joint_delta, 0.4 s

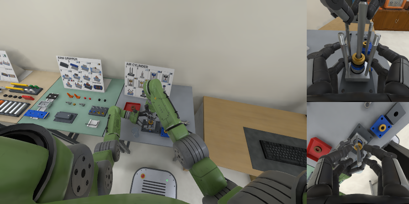R joints -34 -3 78 28 133 129 -53, 470 67 182, 0 0 -100, -76 -66 0, 23, tips 18 -19 147, 18 19 147, -18 20 147, -18 -20 147. L joints 19 0 28 47 117 -130 27, 459 84 98, 0 -97 -26, -100 0 0, 73, tips 18 44 147, 18 -44 147, -18 -20 146, -18 24 148. Torso joints 811. Base. Camera 106 12 828, 58 8 -81, 14 -99 0

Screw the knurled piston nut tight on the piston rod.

R495472456611455565915501t500500500i500500500m500500500r500500500 L500499501500500500500501t500500500i500500500m500507498r500495499 B500500500
